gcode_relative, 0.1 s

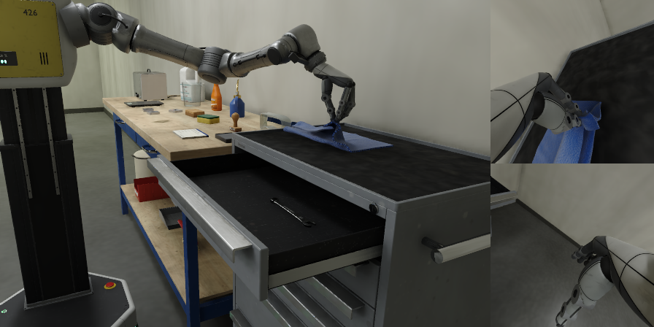R 479 -201 362, 0 0 -100, 100 0 0, 104, tips 9 -10 133, 25 112 135, 7 113 135, -11 113 131. L 631 770 197, 5 4 -100, -75 -66 -6, 0, tips 17 -39 135, 26 -53 135, 9 -55 136, -11 -51 132. Camera 1473 69 361, -86 43 -27, 44 90 0

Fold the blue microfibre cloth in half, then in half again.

T2 G91 G1 X6.9 Y15.1 Z-6.3 A1.7 B-1.4 C3.8 S0.0
